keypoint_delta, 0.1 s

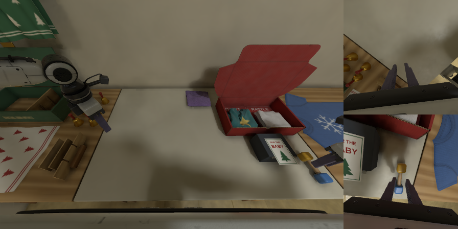R 619 490 149, 17 98 1, 98 -18 7, 34. L -287 410 277, 0 100 0, 76 0 -65, 28. Base. Head 0 50. Camera 551, 0 77 64, 100 0 0

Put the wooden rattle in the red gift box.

R500504500500500500500500500 B500500500 E500500
